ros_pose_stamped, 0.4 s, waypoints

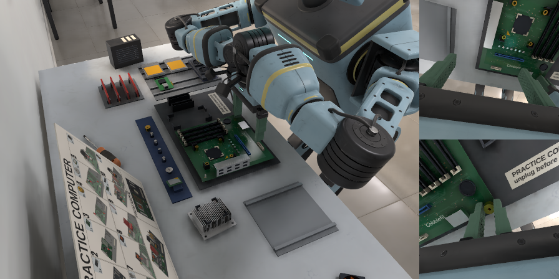R 310 -67 47, 0 0 -100, -29 -96 0, 16. L 383 134 172, 0 0 -100, 1 -100 0, 102. Base. Camera 739 734 732, -29 -69 -66, -92 40 -2
right_pose: {position: {x: 0.3100, y: -0.0671, z: 0.0466}, orientation: {x: 0.989, y: -0.148, z: 0.001, w: 0.002}}
right_gripper: {position: 0.0161}
left_pose: {position: {x: 0.3833, y: 0.1338, z: 0.1721}, orientation: {x: -1.000, y: -0.004, z: 0.001, w: 0.000}}
left_gripper: {position: 0.1018}
base: {forward: 0.0000, left: 0.0000, turn_left: 0.000}

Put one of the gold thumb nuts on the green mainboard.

right_pose: {position: {x: 0.3097, y: -0.0662, z: 0.0457}, orientation: {x: 0.983, y: -0.181, z: 0.000, w: 0.002}}
right_gripper: {position: 0.0093}
left_pose: {position: {x: 0.3833, y: 0.1336, z: 0.1716}, orientation: {x: -1.000, y: -0.001, z: 0.000, w: 0.000}}
base: {forward: 0.0002, left: 0.0003, turn_left: 0.000}
